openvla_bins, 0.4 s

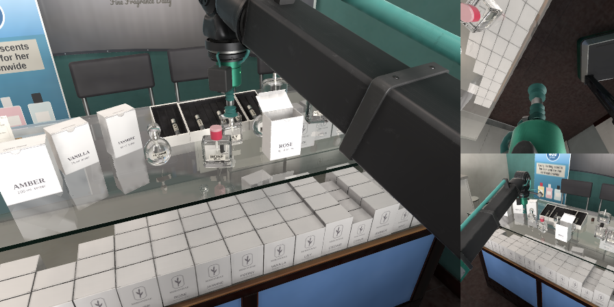R 1 -67 548, 4 86 50, 90 19 -40, 40. Camera 1325, -4 -86 -50

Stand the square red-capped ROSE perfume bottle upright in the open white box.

110 98 196 128 128 128 255
